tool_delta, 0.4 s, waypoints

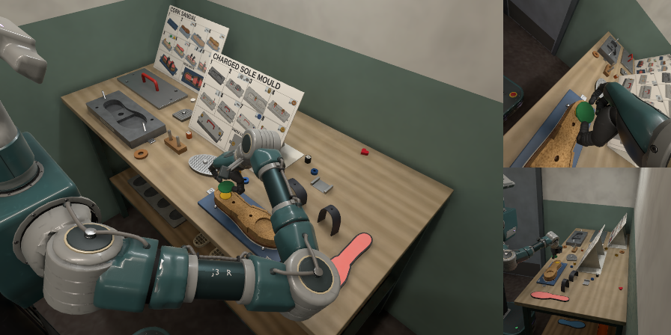R -70 672 654, 1 100 0, -76 0 65, 25, tips 16 20 106, 16 75 108, 6 45 63, -10 42 56, -22 42 51. Base. Camera 772, 0 68 74, 100 1 0

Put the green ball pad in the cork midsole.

R500396509500501507485t501502500i500496498m500499503r500500502l501499501 B500500500
